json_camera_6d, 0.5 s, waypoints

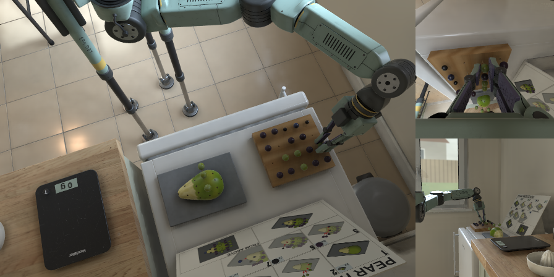R 313 13 811, -30 56 77, 29 82 -49, 16. Base. Camera 1699, -6 -32 -94
{"arm": {"position": [0.313, 0.013, 0.811], "rotation": [0.907, -0.079, 0.413, 0.293, 0.823, -0.486], "gripper": 0.016}, "base": [0.000, 0.000, 0.000]}

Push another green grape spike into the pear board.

{"arm": {"position": [0.296, 0.009, 0.767], "rotation": [0.885, -0.167, 0.435, 0.357, 0.843, -0.402], "gripper": 0.012}, "base": [0.000, 0.000, 0.000]}
